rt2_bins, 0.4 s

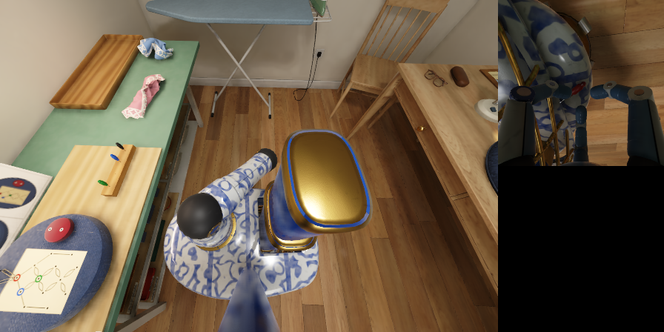R 42 -219 292, 0 0 -100, -65 -76 0, 31, tips 0 -24 133, 20 12 133, -20 12 133. Base. Head -92 63. Camera -62 88 1404, -1 -45 -89, -100 3 0

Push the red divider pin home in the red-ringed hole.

0 129 127 128 128 128 150 199 128 128 128 128 128 128 128 128 128 128 128 128 128 128
